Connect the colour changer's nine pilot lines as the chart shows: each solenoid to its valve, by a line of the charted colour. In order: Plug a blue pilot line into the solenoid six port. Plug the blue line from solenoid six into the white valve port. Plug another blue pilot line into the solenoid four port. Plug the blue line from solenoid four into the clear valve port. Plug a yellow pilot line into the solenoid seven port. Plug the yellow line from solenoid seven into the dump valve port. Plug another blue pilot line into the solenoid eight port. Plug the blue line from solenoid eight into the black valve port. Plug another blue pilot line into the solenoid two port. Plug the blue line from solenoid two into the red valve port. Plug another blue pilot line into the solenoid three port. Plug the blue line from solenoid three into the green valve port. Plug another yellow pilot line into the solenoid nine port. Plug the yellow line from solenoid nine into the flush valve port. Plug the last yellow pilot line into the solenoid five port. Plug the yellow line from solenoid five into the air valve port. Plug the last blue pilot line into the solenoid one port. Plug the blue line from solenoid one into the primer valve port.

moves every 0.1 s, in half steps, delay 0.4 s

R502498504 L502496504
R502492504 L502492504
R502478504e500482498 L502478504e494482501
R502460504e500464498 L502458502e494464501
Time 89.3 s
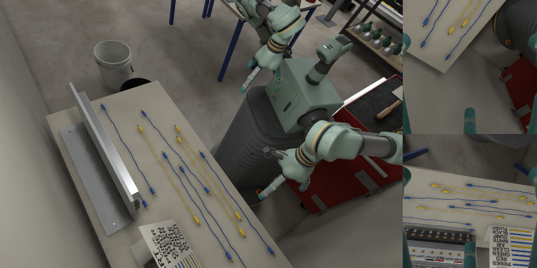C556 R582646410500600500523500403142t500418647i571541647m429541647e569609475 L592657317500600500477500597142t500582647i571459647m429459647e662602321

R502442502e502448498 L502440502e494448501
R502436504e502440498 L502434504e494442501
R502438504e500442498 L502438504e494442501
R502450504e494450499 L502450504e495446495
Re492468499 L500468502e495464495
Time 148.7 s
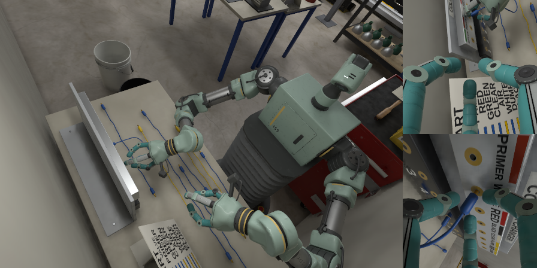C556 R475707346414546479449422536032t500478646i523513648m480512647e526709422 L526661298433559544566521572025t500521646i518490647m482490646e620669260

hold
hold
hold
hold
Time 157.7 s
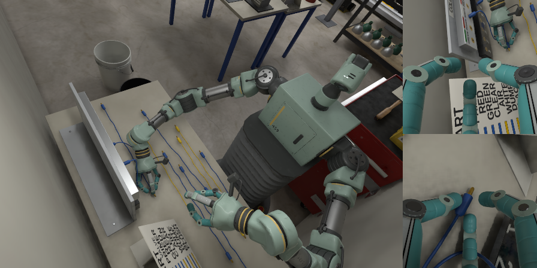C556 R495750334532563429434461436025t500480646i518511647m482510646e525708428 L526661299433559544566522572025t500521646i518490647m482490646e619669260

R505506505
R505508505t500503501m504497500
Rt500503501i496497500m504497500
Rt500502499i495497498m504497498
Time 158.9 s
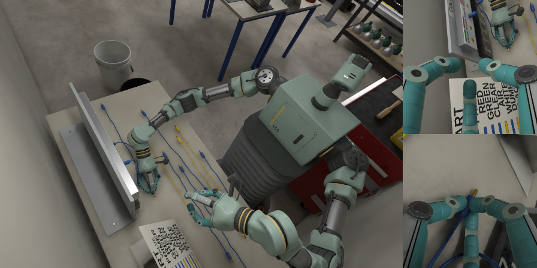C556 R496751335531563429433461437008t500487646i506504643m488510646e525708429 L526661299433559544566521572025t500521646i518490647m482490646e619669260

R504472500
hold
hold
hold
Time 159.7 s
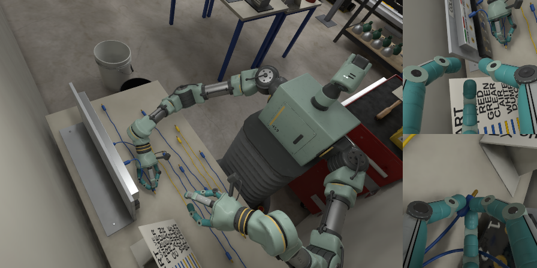C556 R496740335531563429433461436008t500486646i507504644m489508646e523704432 L526661299433559544566522572025t500521646i518490647m482490646e619669260

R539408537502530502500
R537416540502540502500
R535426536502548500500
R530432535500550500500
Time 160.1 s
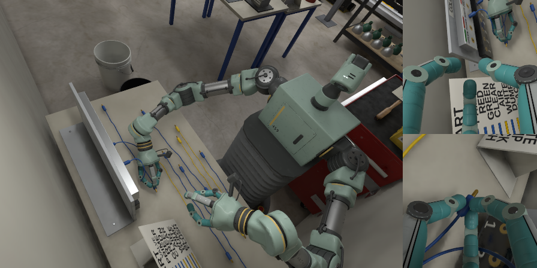C556 R498736336531563429433461437008t500486646i507504644m489508646e522703435 L526661299433559544566521572025t500521646i518490647m482490646e619669260

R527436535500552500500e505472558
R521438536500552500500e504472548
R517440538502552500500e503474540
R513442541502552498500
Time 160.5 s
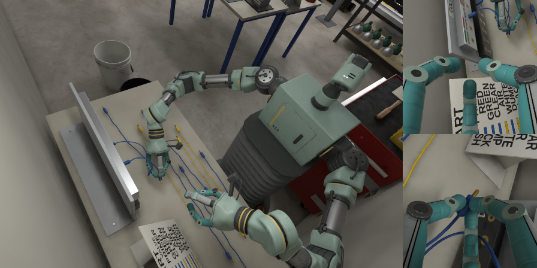C556 R503721343513564425420461453008t500486646i507504644m489508646e522696453 L526661299433559544566522572025t500521646i518490647m482490646e619669260

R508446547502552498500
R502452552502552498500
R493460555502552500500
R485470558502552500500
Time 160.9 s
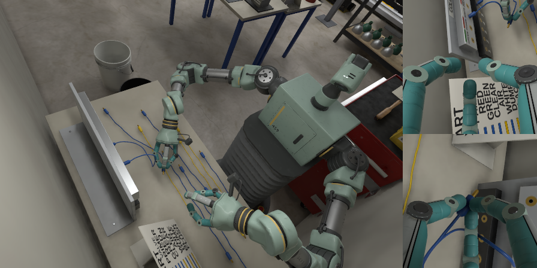C556 R505712349491565424411461477008t500486646i507504644m489508646e523691460 L526661299433559544566521572025t500521646i518490647m482490646e619669260

R477482557502552500500
R469492556502552498500
R464504551502552498500
R459514545502554498500
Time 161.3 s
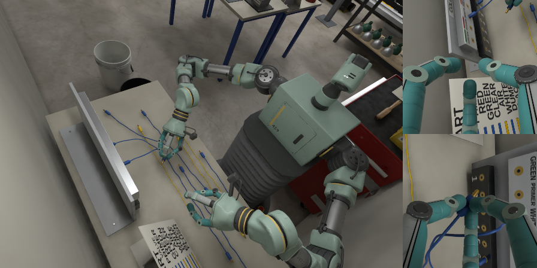C556 R505705356473566430407462500008t500486646i507504644m489508646e523687464 L526661299433559544566522572025t500521646i518490647m482490646e619669260

R456526538502554500500
R453538528502552500500
R445560513502548500500
R437580496502542498500
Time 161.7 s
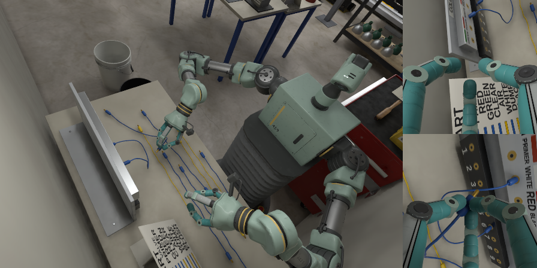C556 R499704366453567442412463528008t500486646i507504644m489508646e524685467 L526661299433559544566522572025t500521646i518490647m482490646e619669260

R431600476502528498500
R427606461
R425596451
R425576447500502502500t500504498i499500500m504496498
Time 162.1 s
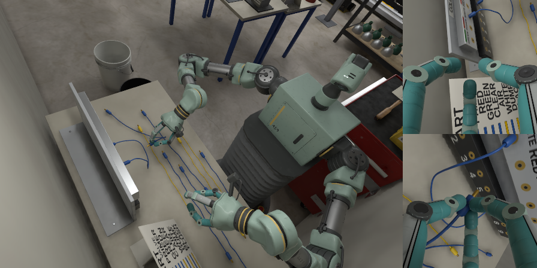C556 R492710370441568456421463549008t500486646i507504644m489508646e523688464 L526661299433559544566522572025t500521646i518490647m482490646e619669260

R434548452i499499499m505495497
R449528462t500505498i498499499
R469510476m505495497
Rm504495498
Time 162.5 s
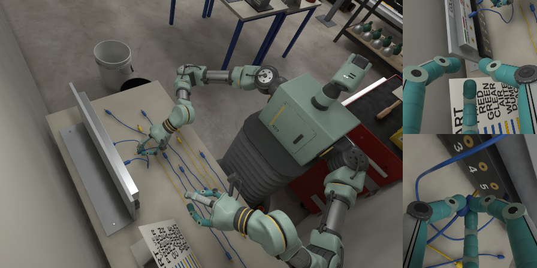C556 R480726366437569464427464558008t500486646i507504644m489508646e524697456 L526661299433559544566522572025t500521646i518490647m482490646e619669260

R496498497t500503499i502501501m502496499
hold
hold
hold
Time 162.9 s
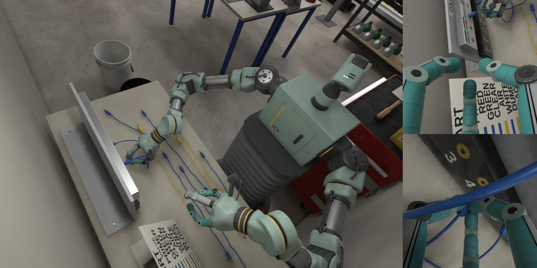C556 R470733359436569465428463559006t500487646i506503643m490508646e524701448 L526661299433559544566522572025t500521646i518490647m482490646e619669260

hold
hold
R498496496502500500500
R491494491502500498500
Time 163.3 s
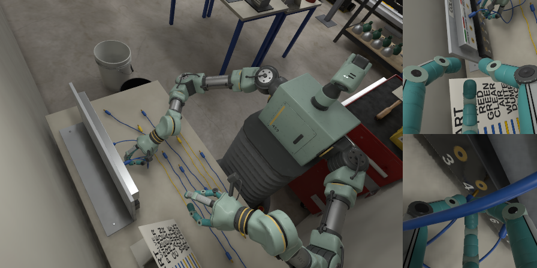C556 R469733359436568464428463559008t500486647i507504644m490508646e524701448 L526661299433559544566522572025t500521646i518490647m482490646e619669260

R489496491
R491498495
R496500499
R498498500
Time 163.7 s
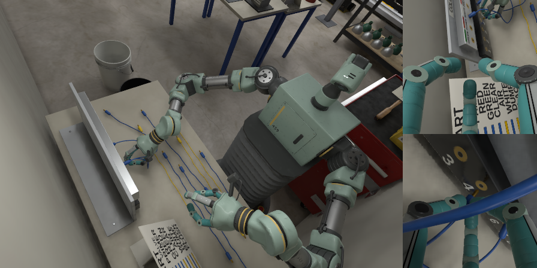C556 R469733359436569464428463558008t500486647i507504644m490508646e524701448 L526661299433559544566522572025t500521646i518490647m482490646e619669260

R498496498
R498496498
hold
R500496500
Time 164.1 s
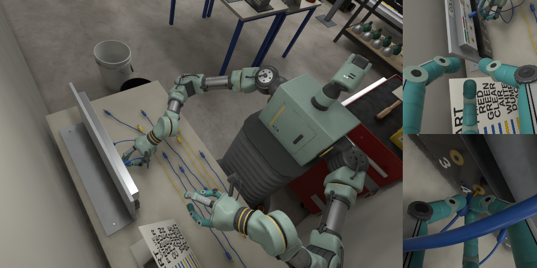C556 R467733357437569465427464558008t500486647i507504644m490508646e523701446 L526661299433559544566521572025t500521646i518490647m482490646e619669260

hold
hold
R502494502
R500492500
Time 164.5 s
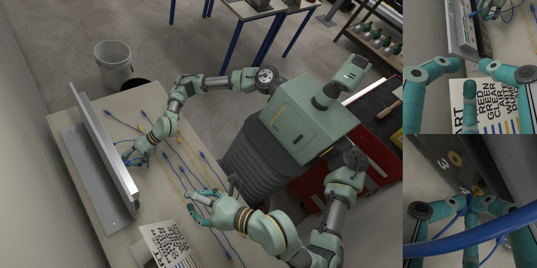C556 R467733357437569465427464558008t500486647i507504644m490508646e523701445 L526661299433559544566522572025t500521646i518490647m482490646e619669260

R498492498
R496494497
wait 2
Rt500499501i504502502m498501501
hold
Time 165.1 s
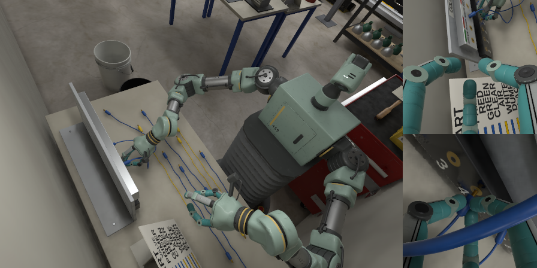C556 R466733357437569465427464558008t500486647i507504644m490508646e523701445 L526661299433559544566522572025t500521646i518490647m482490646e619669260

hold
hold
R502494502
R500492504
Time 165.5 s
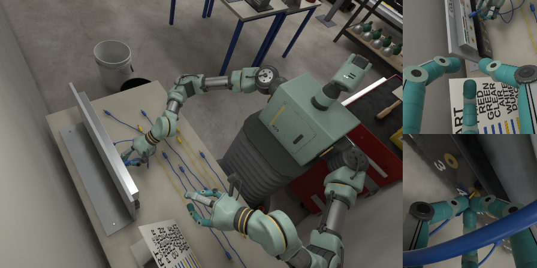C556 R466733357437569465427464558004t500489646i508505645m491505645e523701445 L526661299433559544566522572025t500521646i518490647m482490646e619669260

R499492504
hold
hold
hold
R502496500t500495500i504502500m496502500
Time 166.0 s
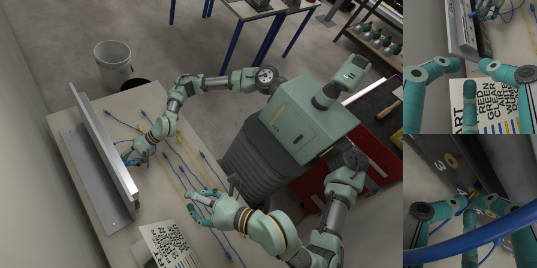C556 R466732357437569465427464558009t500488647i511506646m489506646e523701445 L526661299433559544566522572025t500521646i518490647m482490646e619669260

Rt500489500i509505500m491505500
Rt500490500
R502498500
Re495494495
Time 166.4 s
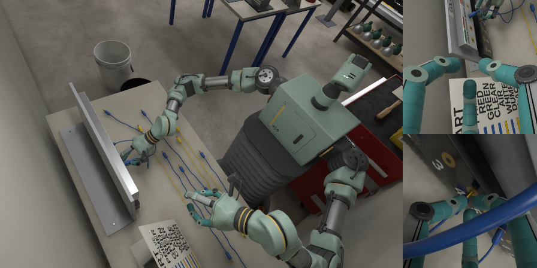C556 R465732357437569465427464558009t500488647i511506646m489506646e523700445 L526661299433559544566522572025t500521646i518490647m482490646e619669260

hold
hold
R509504505491498509500
R517510508482494520500
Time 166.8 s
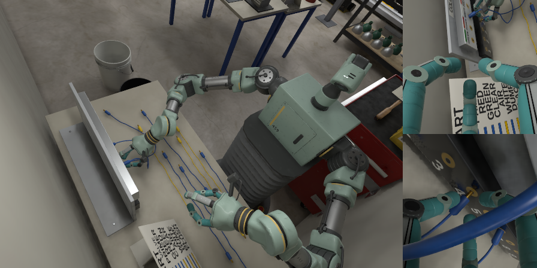C556 R465732357437569465427464558029t500477647i519511646m481511646e522700445 L526661299433559544566522572025t500521646i518490647m482490646e619669260

R524516511473492530500
R526516511470492532500
R526516511468492532500
R525516509470492532500
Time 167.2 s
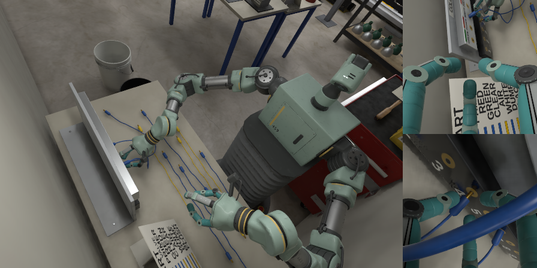C556 R465732357436567463428463559030t500477647i520511646m480511646e522700445 L526661299433559544566521572025t500521646i518490647m482490646e619669260

R519512508477492523500
hold
hold
hold
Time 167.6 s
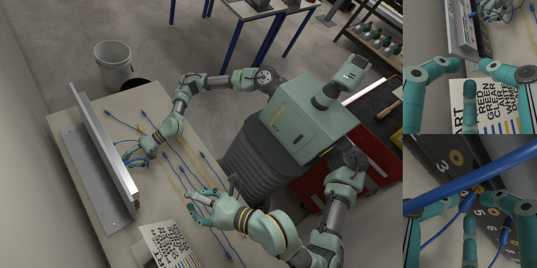C556 R469735358428549451432461562030t500477647i520511646m480511646e529707454 L526661299433559544566522572025t500521646i518490647m482490646e619669260

hold
hold
R502502502
R500506504
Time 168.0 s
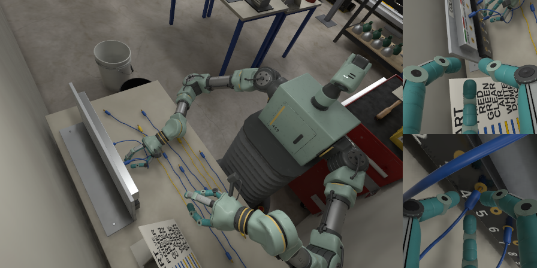C556 R470736359426539446433461563030t500477647i520511646m480511646e534711459 L526661299433559544566522572025t500521646i518490647m482490646e619669260

R500506504
hold
hold
hold
R502498502t500504500i497499500m503498500
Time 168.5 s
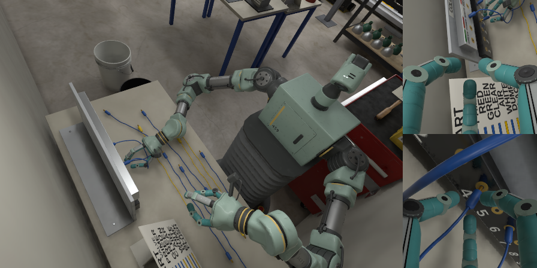C556 R470737359426539446433461563030t500477647i520511646m480511646e534712459 L526661299433559544566522572025t500521646i518490647m482490646e619669260

Rt500505500i496498500m504498500
Rt500505500
R502498502t500505500i496498500m504498500
Rt500505500i496498500m504498500
Rt500505500i496498500m504498500
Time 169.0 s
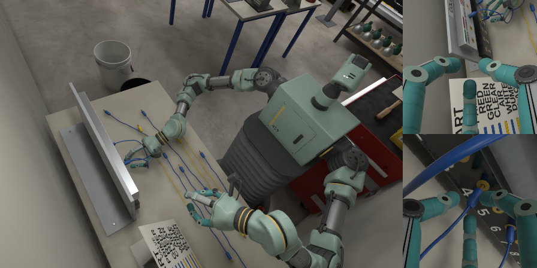C556 R470737360426539446433461563027t500479647i519511646m481511646e534712459 L526661299433559544566522572025t500521646i518490647m482490646e619669260

R502492500t500505500i496498500m504498500
R502488498t500505500i496498500m504497500
R501482496t500505500i496498500m504497500
R501480496t500503500i496497500m504497500
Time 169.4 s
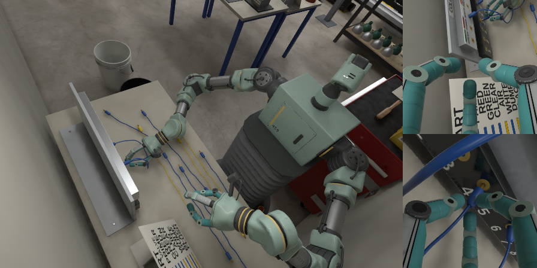C556 R470738360426539446433461563015t500486647i514508646m486508646e534712459 L526661299433559544566522572025t500521646i518490647m482490646e619669260

R500482496t500499500i496497500m501500500
R495488495t500504498i497498498m504498498
R491494493t500508496i493496495m509495495
R489496491e490494485
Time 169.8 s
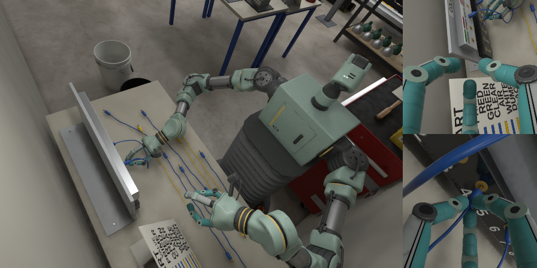C556 R470736359426539445433461563007t500490647i511507647m489506647e534712459 L526661299433559544566522572025t500521646i518490647m482490646e619669260

R487496490
R487496490i495497498
R485496490
R482498488
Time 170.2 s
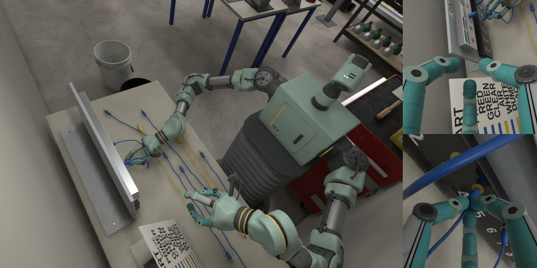C556 R469735359426539446433461563004t500490647i508505646m490505647e533711458 L526661299433559544566522572025t500521646i518490647m482490646e619669260

hold
hold
R496498499
R500498502
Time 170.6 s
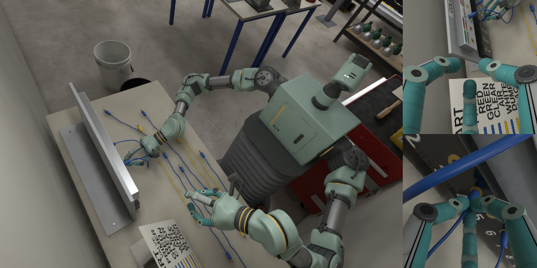C556 R468735358426539446433461563003t500490647i507504645m490505647e532710457 L526661299433559544566522572025t500521646i518490647m482490646e619669260

R504498503
R507498505
hold
hold
hold
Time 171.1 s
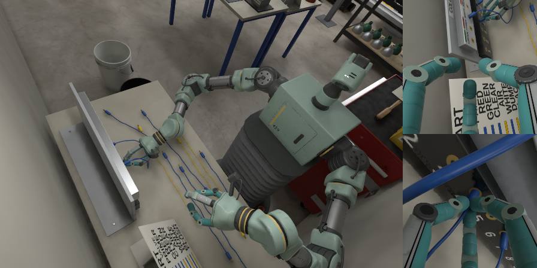C556 R467735358426539445433461563003t500490647i507504645m490505647e532710457 L526661299433559544566522572025t500521646i518490647m482490646e619669260

hold
hold
hold
R502498500t500505498i497498498m506496497
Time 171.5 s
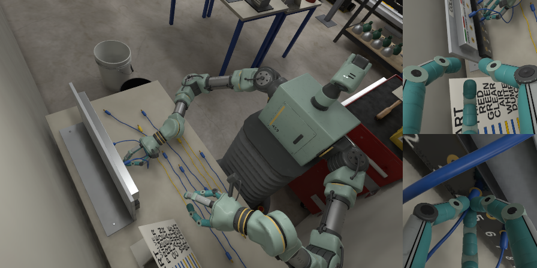C556 R468735358426539445433461563003t500491647i507505645m491506647e532710457 L525661298433559544566521572025t500521646i518490647m482490646e619669260

R504496501t500498499i502501499m500500498
R517488510t500490500i509505501m493504500
R535476522t500488500i511506501m491505500
R553454536m490505501e503480542
R564434544502498500500i505503501m495503500e500464552
R564414548509490495500m498501500e485430560
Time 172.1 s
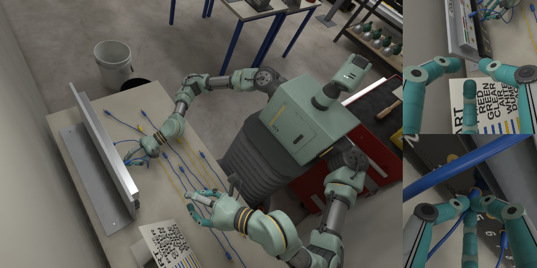C556 R468735358426539446433461563003t500491647i508505645m491506647e533711457 L526661299433559544566522572025t500521646i518490647m482490646e619669260

R558400545517480490500
R547392535524472485500
R537390524530466482500
R523390507532464482500
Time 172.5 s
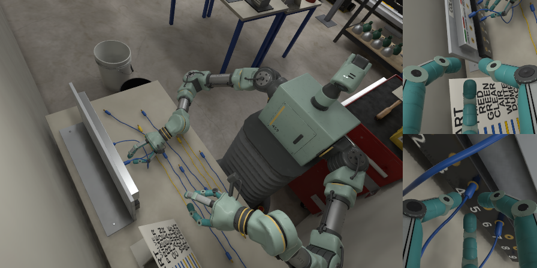C556 R476728363426540445433461563026t500479647i518510646m482511646e533706466 L526661299433559544566522572025t500521646i518490647m482490646e619669260

R507390495534462482500
R494390481534462482500
R480390470534462484500
R475394461533464486500
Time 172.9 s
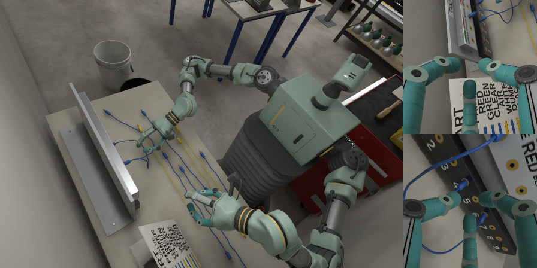C556 R482715368436550442424459550026t500479647i518511647m482511646e529692472 L526661299433559544566522572025t500521646i518490647m482490646e619669260

R472400457529468488500
R475412459521476491500
R478428466513484494500
R485452478508492497500
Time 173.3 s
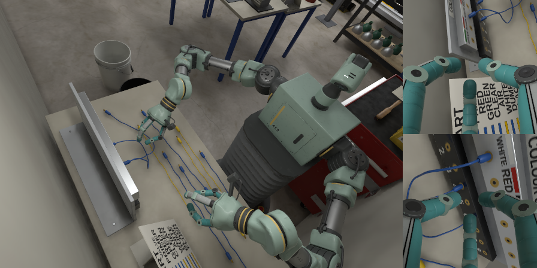C556 R482699367453566442412460526026t500479647i518511647m482511646e522677468 L526661299433559544566522572025t500521646i518490647m482490646e619669260

R493474489504496500500
hold
hold
hold
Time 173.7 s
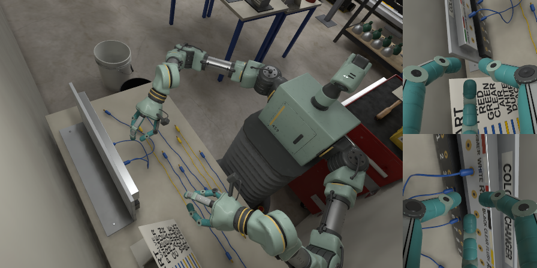C556 R477684360466576445407463506026t500479647i518511647m482511646e515666454 L526661299433559544566521572025t500521646i518490647m482490646e619669260

hold
R504498500 B500496500
B500489500
B500481500
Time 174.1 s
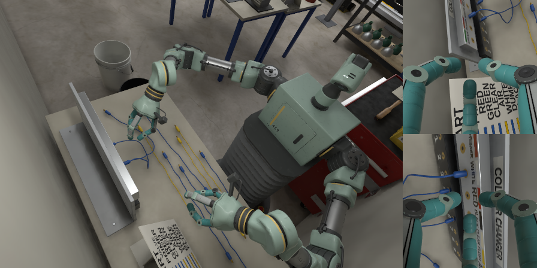C556 R476682359466577446407463505026t500479647i518511647m482511646e514666452 L526661299433559544566522572025t500521646i518490647m482490646e619669260

B500473500
B500465500
B500457500
B499451501
B499446501
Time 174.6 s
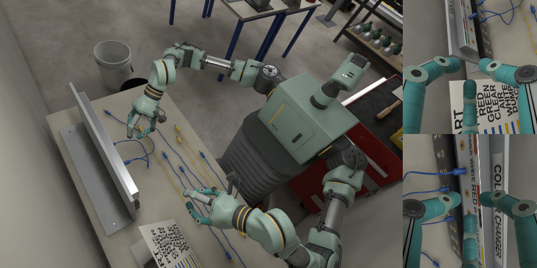C556 R475682361466577446407463505026t500479647i518511647m482511646e512666456 L524661301433559545566521572025t500521646i518490647m482490646e617669263

B500441501
B500437500
B499433500
B499431500
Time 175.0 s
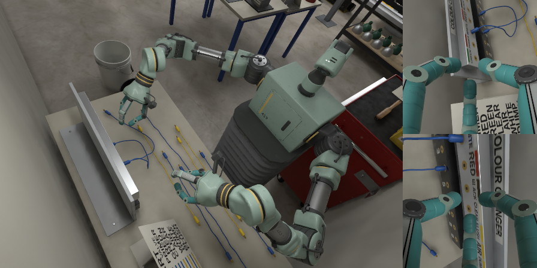C556 R465682375466577446407463505026t500479647i518511647m482511646e503666469 L514661315433559544566521572025t500521646i518490647m482490646e608669277

B500429501
B500429501
B499430501
B499432500
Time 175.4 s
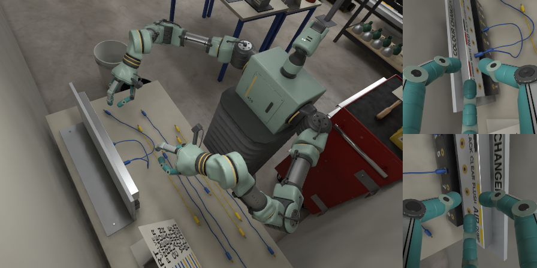C556 R451682396466577446407463505026t500479647i518511647m482511646e489666490 L500661336433559544566521572025t500521646i518490647m482490646e594669297

B500434500
B500437500
B500442501
B499447501
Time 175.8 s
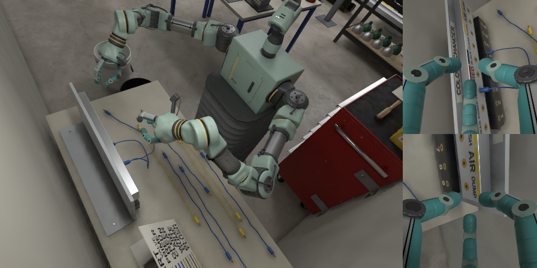C556 R434682420467577446407463504026t500479647i518511647m482511646e472666514 L484661360433559544566522572025t500521646i518490647m482490646e578669321

B500453500
B500460500
B500467500
B499475500
